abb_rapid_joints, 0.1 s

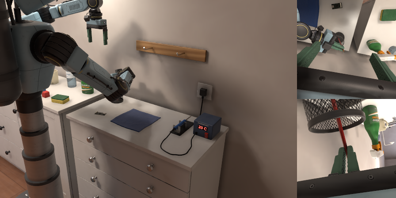R joints 45 9 -47 59 92 -39 -63, 597 59 145, 37 85 -37, -92 40 0, 6. L joints 100 18 -81 80 97 -104 64, 484 64 390, 0 0 -100, 0 100 0, 110. Torso joints 366. Camera -545 -1043 673, 74 54 -39, 59 -81 1
T_ROB_R: MoveAbsJ [44.7,8.7,-47.0,59.1,91.6,-38.8,-62.5], vmax, fine, tool0;
T_ROB_R: g_MoveTo 6.2;
T_ROB_L: MoveAbsJ [99.9,17.7,-80.7,79.7,97.3,-103.7,63.8], vmax, fine, tool0;
T_ROB_L: g_MoveTo 110.0;
Set_torso [366.3];

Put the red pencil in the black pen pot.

T_ROB_R: MoveAbsJ [44.6,8.0,-46.6,57.6,92.3,-38.9,-64.2], vmax, fine, tool0;
T_ROB_R: g_MoveTo 0.4;
